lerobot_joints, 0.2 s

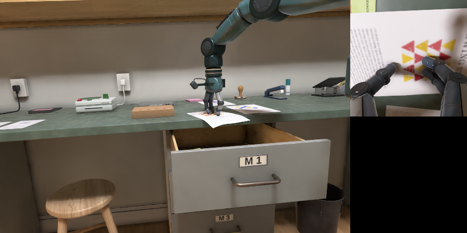R joints -38 6 70 50 0 59 17, 553 326 200, 1 0 -100, 96 27 1, 36, tips 0 -25 122, 10 25 123, -10 25 123. Torso joints 655. Camera -228 532 336, 98 -8 -18, -9 -99 -5
{"j1.pos": -38.0, "j2.pos": 6.0, "j3.pos": 70.0, "j4.pos": 50.3, "j5.pos": -0.3, "j6.pos": 58.9, "j7.pos": 16.9, "grip.pos": 34, "thumb_x.pos": 0.0, "thumb_y.pos": -25.4, "thumb_z.pos": 121.8, "index_x.pos": 9.7, "index_y.pos": 25.3, "index_z.pos": 123.2, "middle_x.pos": -9.7, "middle_y.pos": 24.8, "middle_z.pos": 123.3, "t1.pos": 655.0}

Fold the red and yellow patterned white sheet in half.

{"j1.pos": -39.2, "j2.pos": 7.2, "j3.pos": 67.9, "j4.pos": 55.2, "j5.pos": 0.1, "j6.pos": 56.8, "j7.pos": 21.1, "grip.pos": 34, "thumb_x.pos": 0.0, "thumb_y.pos": -25.7, "thumb_z.pos": 121.8, "index_x.pos": 9.7, "index_y.pos": 24.6, "index_z.pos": 123.4, "middle_x.pos": -9.7, "middle_y.pos": 24.7, "middle_z.pos": 123.5, "t1.pos": 654.9}
